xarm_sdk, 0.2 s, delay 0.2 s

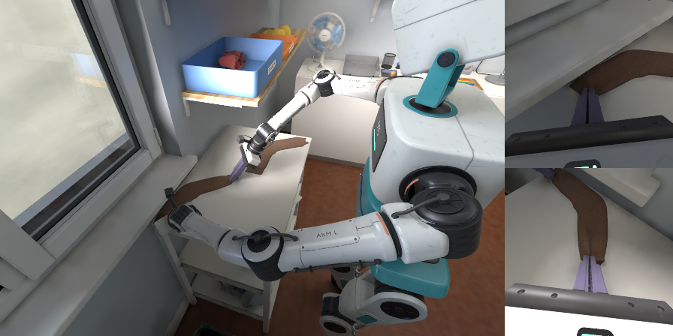R 616 -123 798, 49 30 -82, 54 -84 1, 3. L 755 152 799, 62 -35 -70, -49 -87 0, 2. Base. Camera 254 578 1545, 27 -70 -66, -94 -34 -2
right.set_servo_cartesian([615.9, -122.8, 798.5, 179.5, -35.3, 32.7])
right.set_gripper_position(21)
left.set_servo_cartesian([754.8, 151.7, 799.3, 180.0, -45.4, -29.1])
left.set_gripper_position(13)
base.move(0.0, 0.0, 0.0)

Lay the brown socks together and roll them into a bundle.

right.set_servo_cartesian([593.5, -124.9, 802.4, 180.0, -35.9, 32.8])
right.set_gripper_position(15)
left.set_servo_cartesian([732.3, 157.4, 801.5, 179.7, -44.8, -30.0])
left.set_gripper_position(0)
